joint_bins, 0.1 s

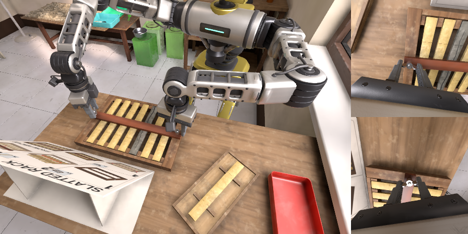R joints -60 145 39 76 -57 68 78, 531 -294 60, 0 0 -100, -82 -58 0, 37. L joints 95 18 -94 88 -85 88 -105, 456 30 61, 0 0 -100, 9 -100 0, 37. Torso joints 282. Base. Camera 754 202 553, -54 -32 -77, -49 87 -2

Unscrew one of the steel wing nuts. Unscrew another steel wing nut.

126 126 133 128 124 130 86 78 128 128 127 128 128 127 171 78 128 128 128 128
